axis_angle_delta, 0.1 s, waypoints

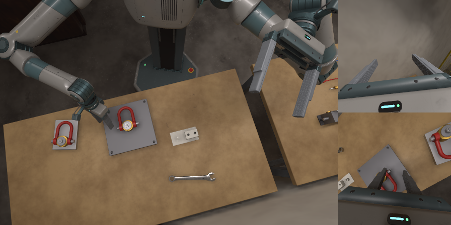R 564 -207 979, 30 13 -94, -36 -90 -24, 60. L 533 342 1518, 97 -23 -7, -19 -90 40, 128. Camera 694 118 1976, -22 -3 -98, -13 99 0

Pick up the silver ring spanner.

right position: 0.5 -3.5 0.0; rotation: -0.01 -0.34 0.94 20.5
left position: 0.0 0.1 0.0; rotation: 0.09 -0.31 0.95 0.1
